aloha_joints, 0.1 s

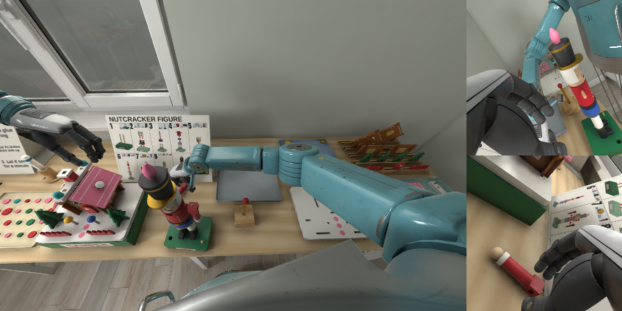R joints 63 6 -86 69 53 -44 14, 495 79 62, 0 -1 -100, 59 81 0, 35, tips 15 22 124, 23 71 125, 6 72 125. L joints 73 41 -46 63 119 -111 -63, 453 259 333, -29 -21 -93, 15 95 -26, 36, tips 15 -21 124, 24 -72 125, 7 -72 125. Torso joints 419. Base. Head -16 48. Camera 111 -22 624, 64 -18 -74, -28 -96 0
[1.280, 0.720, -0.806, 1.103, 2.082, -1.934, -1.107, 0.37, 0.015, -0.021, 0.124, 0.024, -0.072, 0.125, 0.007, -0.072, 0.125, 1.102, 0.113, -1.505, 1.200, 0.924, -0.761, 0.250, 0.36, 0.015, 0.022, 0.124, 0.023, 0.071, 0.125, 0.006, 0.072, 0.125, 0.419, 0.000, 0.000, 0.000, -0.279, 0.839]

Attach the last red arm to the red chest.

[1.280, 0.720, -0.806, 1.103, 2.082, -1.934, -1.107, 0.37, 0.015, -0.021, 0.124, 0.023, -0.072, 0.125, 0.006, -0.072, 0.125, 1.097, 0.097, -1.506, 1.185, 0.913, -0.759, 0.259, 0.37, 0.015, 0.021, 0.124, 0.023, 0.071, 0.125, 0.006, 0.072, 0.125, 0.419, 0.000, 0.000, 0.000, -0.278, 0.839]
